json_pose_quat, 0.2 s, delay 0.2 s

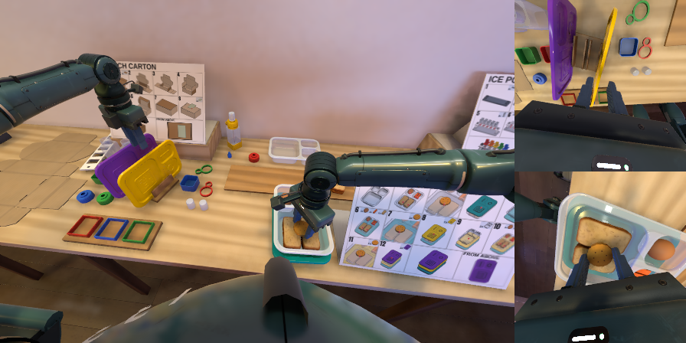R 390 -89 103, -1 0 -100, 84 55 0, 43. L 553 416 224, 0 0 -100, -31 -95 0, 26. Base. Head 6 45. Camera 111 8 576, 71 7 -70, 10 -100 0
{"right": {"position": [0.390, -0.089, 0.103], "rotation": [0.004, -0.476, -0.880, 0.000], "gripper": 0.043}, "left": {"position": [0.553, 0.416, 0.224], "rotation": [0.002, -0.988, 0.156, 0.000], "gripper": 0.026}, "base": [0.000, 0.000, 0.000], "head": [0.099, 0.779]}

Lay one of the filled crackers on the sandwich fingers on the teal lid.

{"right": {"position": [0.389, -0.090, 0.095], "rotation": [0.002, -0.476, -0.879, 0.000], "gripper": 0.039}, "left": {"position": [0.553, 0.417, 0.224]}}
